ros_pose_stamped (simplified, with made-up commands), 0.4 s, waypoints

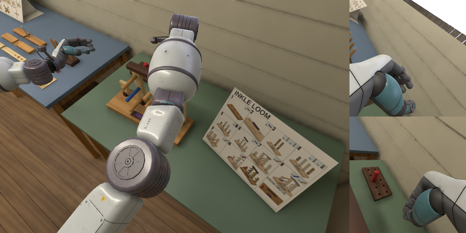R 975 204 1071, -1 0 -100, 67 74 -1, 0, tips 19 51 152, 25 63 155, 9 56 78. L 739 565 1086, 95 -23 -22, -24 -97 -1, 27, tips 21 -34 153, 34 -82 154, 9 -82 154. Base. Camera 515 -327 1637, 37 46 -81, 75 -66 -3
right_pose: {position: {x: 0.9751, y: 0.2039, z: 1.0708}, orientation: {x: -0.358, y: -0.934, z: 0.001, w: 0.007}}
right_gripper: {position: 0.0000}
right_thumb: {thumb_x: 0.0189, thumb_y: 0.0510, thumb_z: 0.1524}
right_index: {index_x: 0.0253, index_y: 0.0631, index_z: 0.1546}
right_middle: {middle_x: 0.0085, middle_y: 0.0562, middle_z: 0.0782}
left_pose: {position: {x: 0.7386, y: 0.5647, z: 1.0862}, orientation: {x: 0.775, y: -0.096, z: 0.621, w: 0.071}}
left_gripper: {position: 0.0272}
left_thumb: {thumb_x: 0.0211, thumb_y: -0.0343, thumb_z: 0.1530}
left_index: {index_x: 0.0339, index_y: -0.0817, index_z: 0.1543}
left_middle: {middle_x: 0.0090, middle_y: -0.0821, middle_z: 0.1545}
base: {forward: 0.0000, left: 0.0000, turn_left: 0.000}

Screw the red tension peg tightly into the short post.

right_pose: {position: {x: 0.9747, y: 0.2035, z: 1.0716}, orientation: {x: -0.358, y: -0.934, z: 0.001, w: 0.007}}
right_thumb: {thumb_x: 0.0244, thumb_y: 0.0774, thumb_z: 0.1412}
right_index: {index_x: 0.0301, index_y: 0.0359, index_z: 0.1420}
right_middle: {middle_x: 0.0086, middle_y: 0.0562, middle_z: 0.0781}
left_pose: {position: {x: 0.7383, y: 0.5643, z: 1.0870}, orientation: {x: 0.775, y: -0.096, z: 0.621, w: 0.071}}
left_gripper: {position: 0.0277}
left_thumb: {thumb_x: 0.0210, thumb_y: -0.0344, thumb_z: 0.1530}
left_index: {index_x: 0.0332, index_y: -0.0824, index_z: 0.1543}
base: {forward: -0.0001, left: 0.0252, turn_left: -0.022}
